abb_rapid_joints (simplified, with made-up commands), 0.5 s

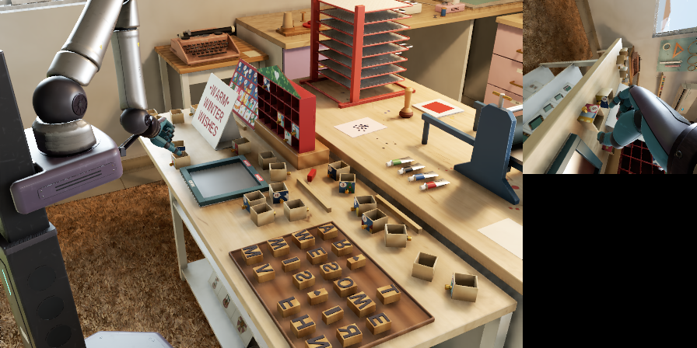R joints -27 52 -7 137 -14 -64 -52, 425 148 66, 65 -18 -74, 26 96 0, 35, tips 15 12 125, 15 81 126, 6 44 74, -10 40 66, -21 39 59. Torso joints 754. Base. Camera -339 -1151 788, 57 66 -49, 75 -66 -3
MoveAbsJ [-26.7,52.5,-7.5,136.7,-13.8,-63.6,-51.8], v10, fine, tool0;
g_MoveTo 35.2;
Set_thumb [14.6,12.3,124.7];
Set_index [15.2,81.5,125.5];
Set_middle [6.1,43.6,74.4];
Set_ring [-9.7,40.1,65.7];
Set_little [-21.5,39.3,59.4];
Set_torso [754.4];
Set_base [0.0,0.0,0.0];

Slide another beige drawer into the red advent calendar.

MoveAbsJ [-26.6,59.5,-6.8,134.1,-12.3,-68.0,-52.7], v60, fine, tool0;
g_MoveTo 34.9;
Set_thumb [14.8,12.3,124.6];
Set_index [15.2,80.8,125.6];
Set_middle [6.1,43.5,74.4];
Set_ring [-9.7,40.3,65.8];
Set_little [-21.4,39.5,59.5];
Set_base [-0.1,0.0,0.0];
